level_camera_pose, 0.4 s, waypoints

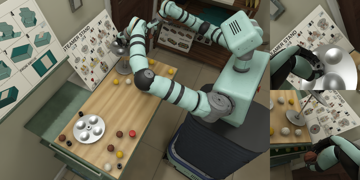R 111 824 1047, 0 100 -1, -98 0 -18, 27, tips 13 19 104, 20 59 105, 5 59 105. L -54 739 853, 6 99 11, 89 0 -46, 18, tips 13 -25 104, 20 -55 105, 6 -54 105. Base. Camera 1795, 1 81 59, 100 -1 0
R528706512500600499402500482027t500500500i500500500m500500500 L487685463506599511589500454018t500500500i500500500m500500500 B500500500

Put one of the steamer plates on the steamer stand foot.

R528706512500600499402500482012t502510498i499495499m500495499 L487687463506599511589500455003t501487496i499508498m500507498
